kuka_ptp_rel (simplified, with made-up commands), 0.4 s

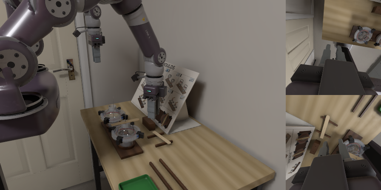R joints -17 44 14 89 0 33 65, 481 -61 136, -1 0 -100, -74 -67 1, 32. L joints 25 5 18 115 0 42 -23, 349 322 292, 1 0 -100, 3 -100 0, 20. Torso joints 828. Base. Camera 161 -704 483, 37 86 -35, 92 -40 -1

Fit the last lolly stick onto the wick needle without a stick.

R: PTP_REL {A1 1.87, A2 13.42, A3 -1.64, A4 -13.03, A5 -0.26, A6 1.33, A7 24.69}
L: PTP_REL {A1 0.05, A2 -0.11, A3 0.01, A4 0.11, A5 0.02, A6 -0.03, A7 -0.07}
